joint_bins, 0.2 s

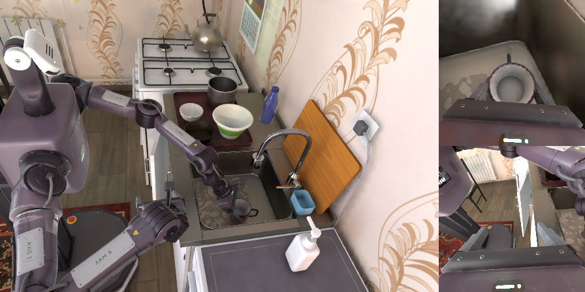R joints 53 82 -42 118 -71 52 -135, 370 -193 928, -16 82 -54, 99 13 -10, 110. L joints 81 -13 -97 38 -42 -18 -69, 697 -161 742, 59 -26 -77, -40 -91 0, 82. Torso joints 561. Camera 359 -746 1707, 23 69 -69, 97 -21 13

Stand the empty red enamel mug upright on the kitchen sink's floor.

128 128 128 128 128 128 128 255 124 125 126 120 133 131 124 168 128
